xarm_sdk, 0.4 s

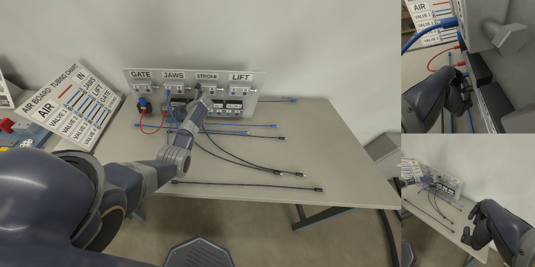R 381 -474 1271, 1 45 -90, 82 51 26, 10, tips 17 29 106, 18 64 108, 6 44 74, -10 40 66, -21 39 59. L 660 386 900, 44 20 -88, 41 -91 0, 1, tips 14 -35 105, 18 -58 109, 6 -45 63, -10 -42 56, -22 -42 51. Base. Head 24 50. Camera 104 30 1514, 59 26 -77, 41 -91 0
right.set_servo_cartesian([381.1, -474.3, 1270.8, 163.8, -21.2, 127.8])
right.set_gripper_position(85)
right.move_thumb(17.2, 29.3, 106.5)
right.move_index(17.7, 64.1, 108.1)
right.move_middle(6.4, 43.8, 73.8)
right.move_ring(-9.8, 40.1, 66.3)
right.move_little(-21.1, 39.0, 59.3)
left.set_servo_cartesian([659.6, 386.3, 900.4, -180.0, -28.8, 24.1])
left.set_gripper_position(13)
left.move_thumb(13.7, -35.1, 105.5)
left.move_index(18.2, -58.2, 108.7)
left.move_middle(6.4, -44.9, 63.2)
left.move_ring(-9.8, -42.4, 56.0)
left.move_little(-22.0, -41.5, 50.7)
base.move(0.0, 0.0, 0.0)
head.move(24.0, 49.9)

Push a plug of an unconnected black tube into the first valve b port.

right.set_servo_cartesian([381.2, -474.4, 1270.7, 163.8, -21.2, 127.8])
right.set_gripper_position(83)
right.move_thumb(17.2, 30.1, 105.9)
right.move_index(17.6, 64.0, 108.1)
right.move_middle(6.4, 44.1, 73.8)
right.move_ring(-9.8, 40.2, 66.4)
right.move_little(-21.5, 39.7, 58.6)
left.set_servo_cartesian([659.4, 386.1, 900.0, -180.0, -28.8, 24.1])
left.set_gripper_position(80)
left.move_thumb(14.6, -28.4, 106.3)
left.move_index(18.1, -64.3, 108.4)
left.move_middle(6.4, -44.4, 65.2)
left.move_ring(-9.8, -42.5, 57.5)
left.move_little(-21.8, -41.0, 52.2)
base.move(0.1, 0.0, 0.0)
